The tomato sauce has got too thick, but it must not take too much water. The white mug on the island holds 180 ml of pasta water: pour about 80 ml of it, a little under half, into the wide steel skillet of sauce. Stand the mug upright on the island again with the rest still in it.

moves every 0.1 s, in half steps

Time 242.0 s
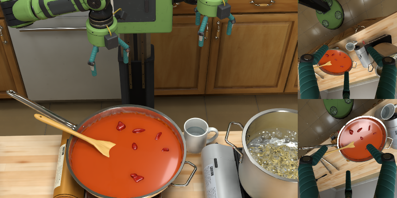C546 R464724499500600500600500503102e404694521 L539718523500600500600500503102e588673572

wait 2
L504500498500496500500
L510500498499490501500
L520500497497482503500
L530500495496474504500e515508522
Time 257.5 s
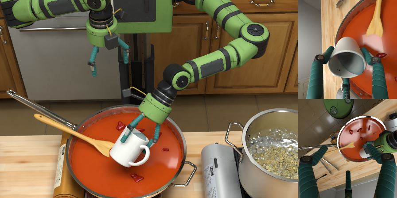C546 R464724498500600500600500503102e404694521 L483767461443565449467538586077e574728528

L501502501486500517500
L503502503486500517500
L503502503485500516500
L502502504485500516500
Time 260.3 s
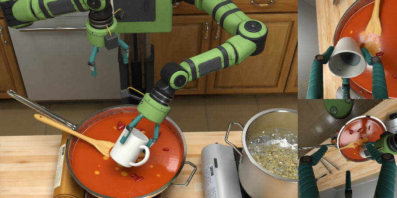C546 R464724498500600500600500503102e404694521 L483767461447571453469535588077e571723526

hold
hold
hold
L504496504500498497500
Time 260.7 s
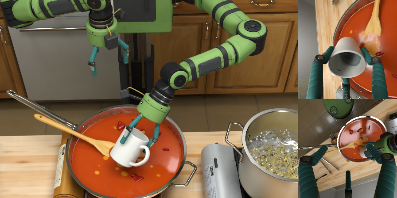C546 R464724498500600500600500503102e404694521 L483766461448572454469535589077e571723526

L510494507501494496500
L522490512506488494500
L533486518510482490500
L547480526515476487500
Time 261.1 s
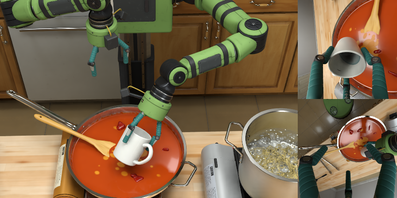C546 R464724498500600500600500503102e404694521 L485766462451574453466534588077e572721526

L557476532518470484500
L568474539522466482500e516454512
L572474543524462481500e515452514
L575476546526460481500e516454515
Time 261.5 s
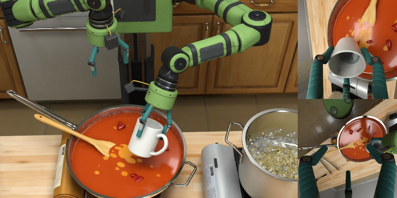C546 R464724498500600500600500503102e404694521 L495762468468583455453527584077e574714528

L578478549528460482500e515462517
L578480549528460485500e517468517
L579484550529460486500e519472518
L578488552529460489500
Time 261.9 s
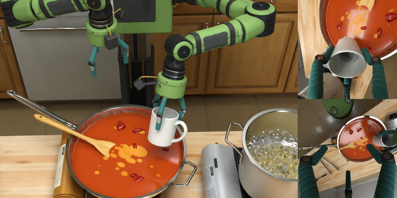C546 R464724498500600500600500503102e404694521 L506760474483591462439521577077e577709531

L576494553531460491500
L576500556532460492500
L576504556534460493500
L578510560532462495500
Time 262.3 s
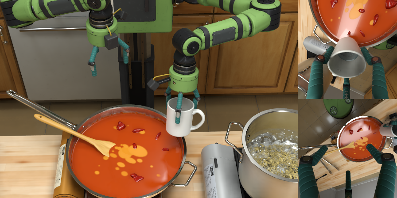C546 R464724499500600500600500503102e404694521 L519759484496597478423511563077e581707534

L577516562534462496500
L572538560531464499500
L562562553528466499500
L541594539520476499500
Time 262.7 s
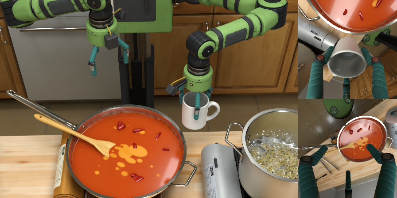C546 R464724499500600500600500503102e404694521 L531764493499600495412502547077e587710539

L517612519e507542501
L502622507e498544493
L497620500
L497604500
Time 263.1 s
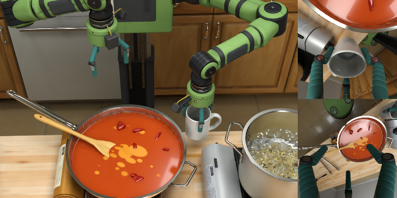C546 R464724498500600500600500503102e404694521 L533783495500600500409500542077e588717539

L501586501500500500500
L501562501
L500542503
L499528501
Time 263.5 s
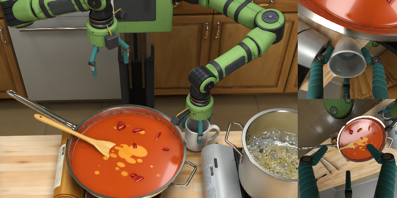C546 R464724499500600500600500503102e404694521 L533795495500600500409500542077e587722538

L499518501
L499510499
hold
L500502500
